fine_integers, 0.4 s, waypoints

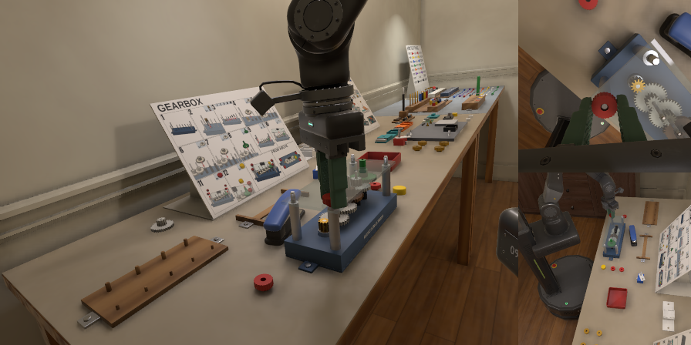R 401 -103 115, 0 0 -100, 31 -95 0, 26. Base. Camera 437 336 287, 14 -95 -28, -99 -11 -12
40105,-10332,11515,31024,4937,-37,2607,0,0,0

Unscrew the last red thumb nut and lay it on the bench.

40174,-10378,11575,27818,14589,-47,1623,6,2,0
